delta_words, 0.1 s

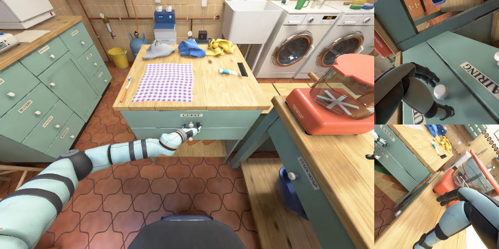R 440 282 64, 0 100 0, 0 0 100, 81, tips 13 -10 103, 18 89 104, 3 89 105. L 20 526 381, -1 42 91, -100 0 -1, 53, tips 12 -7 104, 18 -72 105, 3 -72 106. Base. Head 0 37. Camera 1225, 0 81 59, 100 0 0

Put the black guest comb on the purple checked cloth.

R right 0 L up 3 near 8 close 1t500500500i500500500m500501500
